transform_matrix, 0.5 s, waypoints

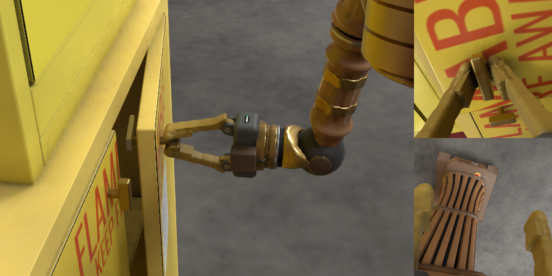R 426 -62 986, 0 0 -100, 0 -100 0, 100. L 401 489 756, -1 100 0, -1 0 -100, 12. Camera -350 343 1289, 82 11 -57, 13 -99 0
right matrix: 1.000 0.000 -0.002 0.426 0.000 -1.000 -0.001 -0.062 -0.002 0.001 -1.000 0.986; gripper: 0.100
left matrix: 1.000 -0.013 -0.005 0.401 0.005 -0.003 1.000 0.489 -0.013 -1.000 -0.003 0.756; gripper: 0.012

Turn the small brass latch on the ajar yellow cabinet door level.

right matrix: 1.000 -0.001 -0.001 0.426 -0.001 -1.000 -0.001 -0.062 -0.001 0.001 -1.000 0.985
left matrix: 1.000 -0.003 0.004 0.396 -0.004 -0.001 1.000 0.530 -0.003 -1.000 -0.001 0.756; gripper: 0.007
